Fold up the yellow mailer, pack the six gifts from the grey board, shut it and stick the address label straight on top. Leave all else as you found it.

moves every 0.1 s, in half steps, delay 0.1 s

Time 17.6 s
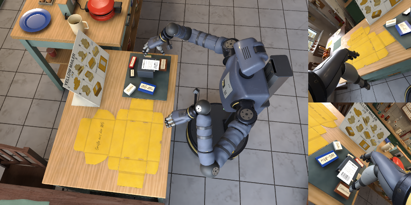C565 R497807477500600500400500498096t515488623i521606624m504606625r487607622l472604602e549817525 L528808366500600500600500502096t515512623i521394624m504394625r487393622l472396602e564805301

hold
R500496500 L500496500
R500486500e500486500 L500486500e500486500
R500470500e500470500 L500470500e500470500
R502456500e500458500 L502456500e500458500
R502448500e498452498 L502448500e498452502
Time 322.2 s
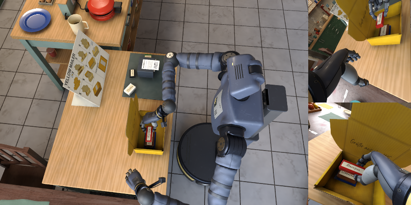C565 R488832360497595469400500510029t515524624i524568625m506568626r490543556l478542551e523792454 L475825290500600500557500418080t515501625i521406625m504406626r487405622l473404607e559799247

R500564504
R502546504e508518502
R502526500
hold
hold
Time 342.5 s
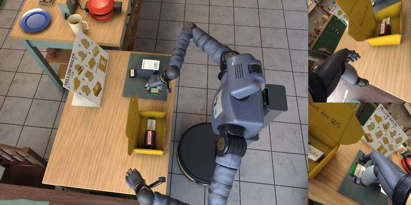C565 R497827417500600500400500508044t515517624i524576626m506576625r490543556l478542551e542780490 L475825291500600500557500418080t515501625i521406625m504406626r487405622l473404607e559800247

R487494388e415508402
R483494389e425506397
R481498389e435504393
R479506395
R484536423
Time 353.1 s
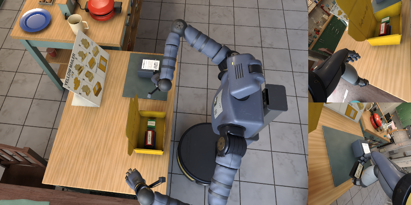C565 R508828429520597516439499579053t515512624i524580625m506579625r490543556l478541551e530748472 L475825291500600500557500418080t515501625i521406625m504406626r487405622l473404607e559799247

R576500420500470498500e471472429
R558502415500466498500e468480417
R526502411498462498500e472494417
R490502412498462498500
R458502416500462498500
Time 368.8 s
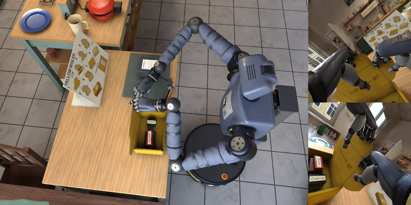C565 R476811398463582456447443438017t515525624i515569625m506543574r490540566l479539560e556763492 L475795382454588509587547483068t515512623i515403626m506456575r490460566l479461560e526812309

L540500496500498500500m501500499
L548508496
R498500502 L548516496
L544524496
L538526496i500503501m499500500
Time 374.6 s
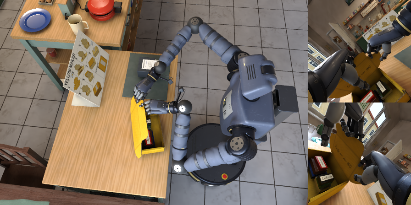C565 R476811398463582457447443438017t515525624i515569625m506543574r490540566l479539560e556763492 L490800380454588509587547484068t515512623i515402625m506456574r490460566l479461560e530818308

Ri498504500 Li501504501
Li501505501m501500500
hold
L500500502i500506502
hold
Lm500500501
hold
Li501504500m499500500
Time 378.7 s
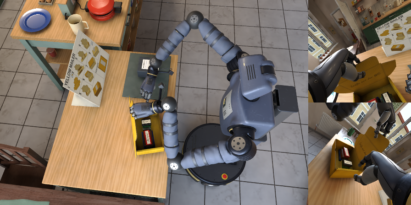C565 R489824407488594467475465410017t515525624i515570626m506543574r490540566l479539560e551745483 L472789371465592515593534512009t515470625i516437626m506457573r490460566l479461560e524809309

R519544485518472491500e466510466 L496496492504502494500i500506500
R519544479510482496500e475524479 L500500500t500496500i501506500
R517538475504492498500e486528493 Lt500496500i501506500
R511522483e494520500 L504500502500500502500t500496500i501507500
L504500502500500504500t500495500i500501500
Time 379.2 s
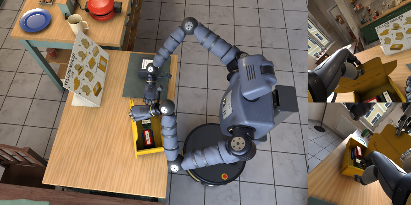C565 R493835402497597474487474404017t515525624i515570626m506543574r490540566l479539560e546750478 L472789370467593517594531512000t515464624i516445626m506457574r490459566l479461560e524809309

Lt500495500
Lt500495500
R500500500 Lt500496498i501507498
Lt501487495i503519493m500500498r500500498l500500498
R500502500 L502500500498500502500t503478490i505528487m500500497r500500497l501500497
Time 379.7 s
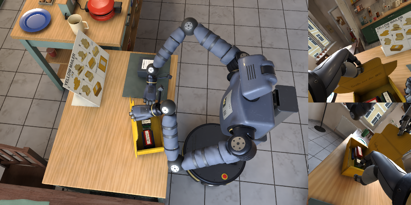C565 R493835402497597474487474404017t515525624i515570626m506543574r490540566l479539560e546750478 L472789370466592517594532512000t515460624i516447626m506457574r490459565l479461559e524809309

R500510500 L506502500499498512500t504473487i506528485m500500497r500500497
R500520500 L510504500497498520500t503472487m500500497r500500497l501499497
R502526498e498528506 L510504500497500516500t503473487m500500497r500500497
R502526498e498534508 Lm500500497r500500497l500500498
R504516500e500520506 L502500500500502500500m500500497r500500497l500500498
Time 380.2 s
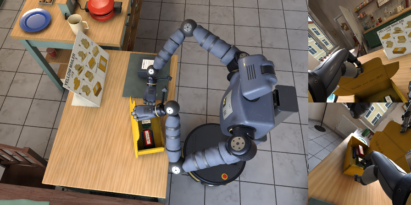C565 R493839402497597474487474404017t515525624i515570626m506543574r490540566l479539560e545753478 L473790370456589515590543512000t516459624i517448625m506456569r490460561l479460555e525812306

R508506500500502500500e504502506 L502500500500504500500
R514506497500506500500i500498499 L504500500500506500500m500500497r500499497l500499498
R522506495502510500500 L508500502500510500500
R530504495502512500500 L512500503500512500500m500500497l500499498
R532504493500514498500i501498500 L514500503500514500500m500499498r499499499
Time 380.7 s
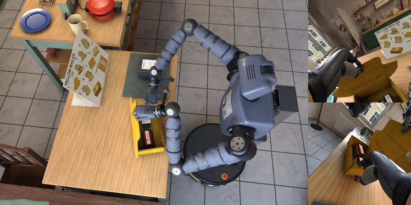C565 R497840401494596474481474405017t515525624i515570625m506543574r490540566l479539560e547754482 L475790371457589518590542506000t516459624i516448625m506456564r490459557l478459552e526812305

R530502493500514498500 L512498503500516500500
R530500493500514500500i501498500 L512498503500516500500
R530500491500514500500 L514500503502516500500
R528500491500514500500 L514500501500514500500
R524498491502514500500i499500500 L512498501500512500500
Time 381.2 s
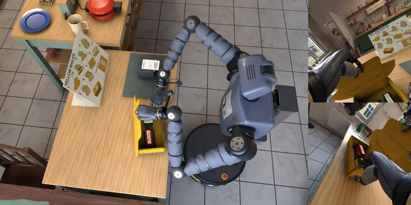C565 R504840399492596475470474408017t515525624i516569625m506543574r490540566l479539560e550753484 L478790372460589524590542494000t516459624i516448625m506455563r490458556l478459551e528814302

R518500493500512500500 L510498504500512500500r500499499l500499500
R514500493500508500500i499501500 L508500502
R510500496 L504500502500506500500
L502500500
R502500500
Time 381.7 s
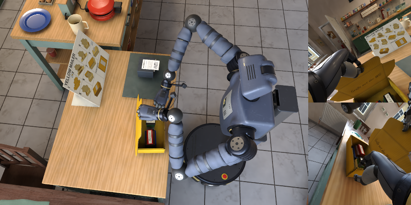C565 R508840397490597476463474411017t515525624i515570625m506543574r490540566l479539560e551752486 L480790373462589526590543487000t516459624i516448625m506455563r490457556l478458551e529814300

hold
hold
R492502496504486500500
R482502493506472498500
R476502491508466498500
R478504493510466498500t500502500i500498500
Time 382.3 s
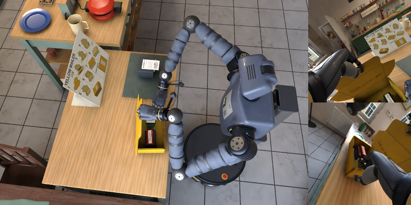C565 R506841397494597478475477406017t515525624i515570625m506543574r490540566l479539560e549751482 L480790373462589526590543487000t516459624i516448625m506455563r490457556l478458551e529814299

R482512493512472497500t501505499i501495499m500500499r500500499l500500499
R486518495512480499500t500501500i500498500m500501500r499500500l500501500
R492514496508490500500t500505499i500495499m500500499r500500499l500500499
R496506498504498500500t499499501i499501501m500500501r500500501l501500500
R500500500t500505499i500496499m500500499r500500499 Lt501474487i506528485
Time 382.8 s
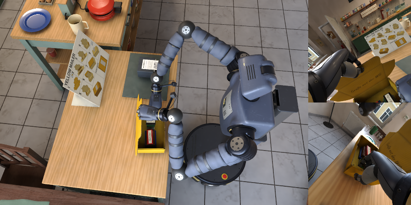C565 R502844396499599486493486401011t515529624i515565625m506543573r490540566l479539559e541749471 L480790373462589526590542487000t516459624i516448625m506455563r490457556l478458551e529814300

Rt500500501i500499501m500500501r500500501l500500501
Rt500503500i500497500
Rt500502501i500497501
Rt500502500i500498500
Rt501510497i502490497m500500498r500500498l501500498
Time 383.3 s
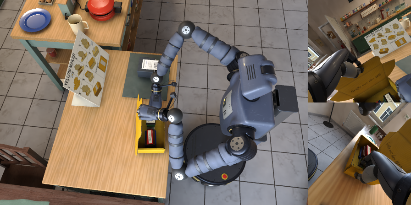C565 R502844396499599486492486401006t515532624i515562626m506543574r490540567l478539560e541749471 L480790373462589526590542487000t516459624i516448625m506455563r490457556l478458551e529814299

Rt500504499i500495499m500501500r500500499l500500499
Rt500508498i501492498m500500498r500500497l500500498
Rt501513496i502486495m500500497r500500497l500500497
Rt502519493i503481492r500500497l501501497
Rt502518493m500500497r500500497
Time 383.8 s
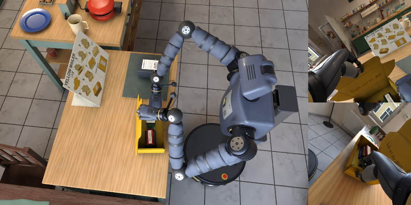C565 R502844396499599486492486401000t515537623i516557624m506543571r490540563l478539557e541749471 L480790373462589526590542487000t516459624i516448625m506455563r490457556l478458551e529814299

Rt502519493i503481492m500500497r500500497l501501498
Rm500500497l500501498
Rm500500497r500501497l500500498
Rm500500497l500500498
hold
Rm500500497r500501498l500501498 L502500500500498500500
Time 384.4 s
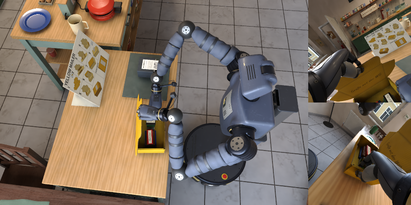C565 R502844396499599486492486401000t515538623i516557624m506544566r490541558l479540553e541749471 L480790373462589526590542487000t516459624i516448625m506455563r490457556l478458551e529814299

L506502500500486506500t500474488
L508504502501476514500
Rm500501499r499501499l500501499 L506510502501480526500
L504516500502492534500
L506522500500498538500e536528456
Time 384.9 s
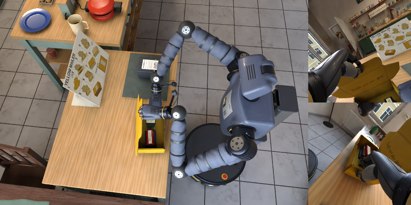C565 R502844396499599486492486401000t515538623i516557625m506544563r490542556l478542551e541749471 L481790373447582521584555499000t515459624i516447626m506455563r490457556l478458551e532818300

L506528500500500538500e542530454
L508536500500500538500e548534456
L506542500500500538500t501477489i506530484
L506548498498500534500t503476489i506530485
L504552498497500528500
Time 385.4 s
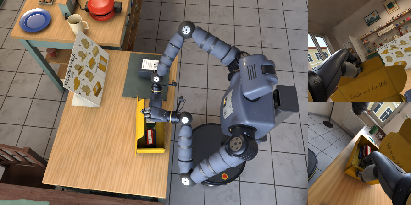C565 R502844396498599486492486401000t515538623i516557625m506545563r490542556l478542551e541749471 L483793373423559522561579500000t515456623i516445626m506455563r490457556l478458551e540824291

L500542500499500516500
hold
hold
Lt504475487
L496512498498500500500
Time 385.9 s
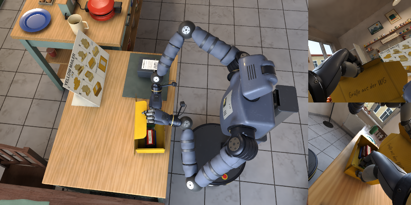C565 R502844396499599486492486401000t515538623i516557625m506545563r490542556l478542551e541749471 L484798373415548522549587500000t515458624i516446626m506455563r490457556l478458551e547828287

L498522498499500512500
L498536500499500524500
L496546498499500526500
L492546498499500524500t502480491i504523490e521508487
L494538498499500514500t501492497i501508497
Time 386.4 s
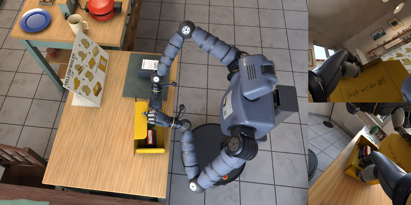C565 R502844396499599486492486401000t515538623i516557625m506545563r490542556l478542551e541749471 L484802373409534522535594500000t515458624i516446626m506455563r490457556l478458551e552830285

L496530498t500499500i500499500
L498528498498500496500t500501500i499498500
L498526498500500492500t500499499i500502499
L500526498500500490500t500501500i500503499
L500526498500500490500t501502499i501502498
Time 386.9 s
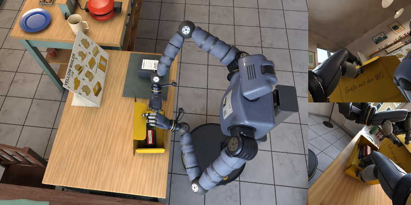C565 R502844396499599486492486401000t515538623i516557625m506545563r490542556l478542551e541749471 L484809373407529522530596500000t515461624i515439627m506455563r490457556l478458551e555831284

L498526498500500490500t501513500i500494498m500501504r500502503l500500502
L496524498500500490500t500506500i500502498m500501505r500503503l501502505
L496522498499500488500t500511500i499497497m500500503r500501506l500501503
L494522498499498488500t500506500m500500506r500500504l501502505
L492522498499498488500t500513500i500492497r500500502
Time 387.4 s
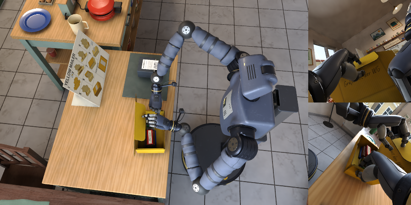C565 R502844396499599486492486401000t515538623i516557625m506545563r490542556l478542551e541749471 L484814373409536523537593500013t515471624i515430626m506456567r490460560l478459555e556832283

Rt504518493r500501500 L492522498499500488500t500517500i500485498m500500502r500500502
L494516498i501486499m500500503r500500502l500500502
Li500491500r500500502
L498504500r500500502
Li500501501r500500502
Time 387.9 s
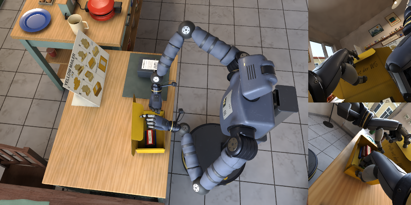C565 R502844396499599486492486401000t516538623i516557625m506545563r490543556l478542551e541749471 L483818372412542522543590500042t515490624i515409623m506457574r490460564l478461559e556833284

Li500504501
Li500506502
L500498500500500496500i500508502
L506482500500500490500i500509501e488494499
L516464497499500484500i500509501e482490501
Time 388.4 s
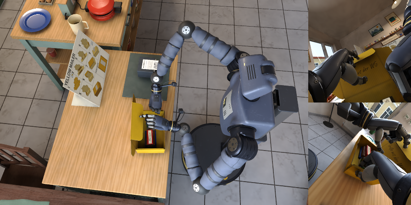C565 R502844396499599486492486401000t516538623i516557625m506545563r490543556l478542551e541749471 L483817372412543522544590500043t515491624i515409625m506457574r490460566l478461559e556833284

L522452497499500474500i500507500e476490509
L522446495500500466500e469488519
L520446495500500464500e459486530
L516452497498500464500e454484538
L510458498498500462500i499500500e450480544
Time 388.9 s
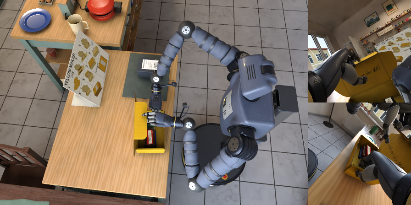C565 R502844396499599486492486401000t516538623i516557625m506545563r490543556l478542551e541749471 L489805371427565522567575499038t515491624i515419625m506457574r490460566l478461559e547829289

Rt502514495i502485494 L504460496498500462500i500498500e448476548
R502500498t501505498i501495498 L500462496498500462500i500497500e448472548
R504498498t500499500i500501500 L498462494498502462500e448466547
R502496498t500498500i500502500 L495462486498508466500
R500492500t501500500i500501500 L495462476497518472500
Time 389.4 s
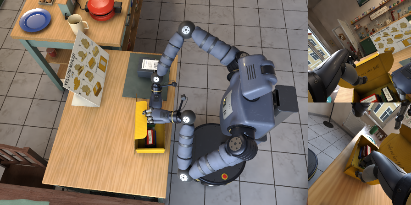C565 R502844396499599486492486401001t515536624i516558625m506545563r490543556l478542551e541748471 L491795370454586522588547497040t515491624i515416625m506457574r490460566l478461559e534821301

R500478502t500499500i500501500 L494468466495526486500
R500464506t500496500i499504500m500500501 L494478460496532500500t500499500
R500450508t500490500i499511500m500501504r500500503l500499501 L494486460496536508500
R501440514t500494500i499506500m500500504r500499504l501498505e525472523 L492488460497536512500
R497430526494494504500t500492501i500507501m500497505r501496505l500498504e538496550 L492488462499536512500
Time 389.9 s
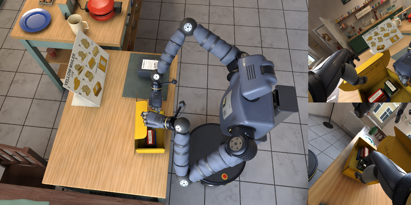C565 R502835397499599486492486401012t515529624i515567625m507545566r490543558l478541551e545742474 L489789361466590528586542471039t515490624i515416625m506457574r490460566l478461559e537818287

R492426542486486509500m500499506r500498505l501498506e547518568 L492488464498536510500i500501500
R486420553482482509500t500494500i500504500m500500505r500501504e545522562 L492488464496536510500
R480416553482480511500t500497500r500501503l501500504 L492488464497534512500t500499500i500502500
R474416547482478511500t500495500i500504500m500500502r500500502 L490492462499534512500i500501500
R464418540480476511500l500500501 L488494461499536512500
